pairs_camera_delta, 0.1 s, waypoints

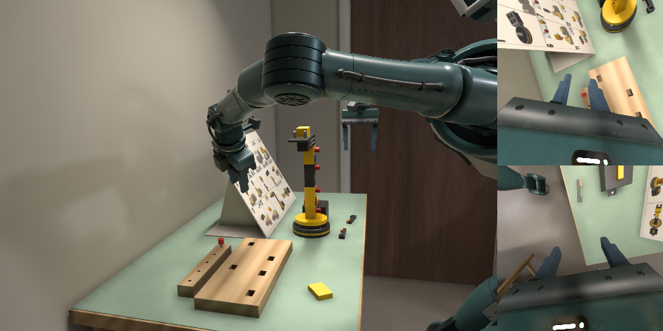R 358 -62 1227, 5 98 19, -95 -1 31, 74. L -23 43 950, 13 72 68, 59 50 -63, 33. Base. Camera 1164, -5 -98 -18

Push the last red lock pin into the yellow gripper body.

R: position x=+0 y=+0 z=+0 rotation rx=+0.1 ry=-0.2 rz=-0.1 | L: position x=-4 y=+8 z=+0 rotation rx=+0.5 ry=-3.9 rz=-3.9 | base forward=+0 left=+0 turn_left=+0.0
